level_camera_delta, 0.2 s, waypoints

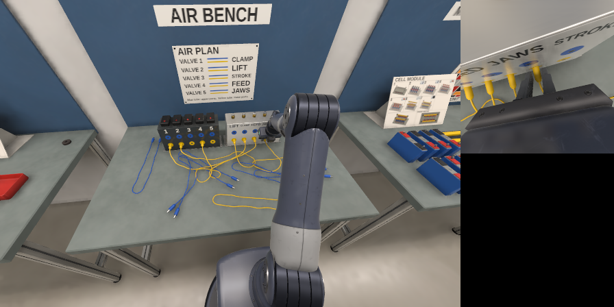R 189 600 685, -6 86 50, 99 1 11, 20. Base. Camera 657, 0 72 69, 100 0 0

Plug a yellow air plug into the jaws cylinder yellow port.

R500500500500500500506
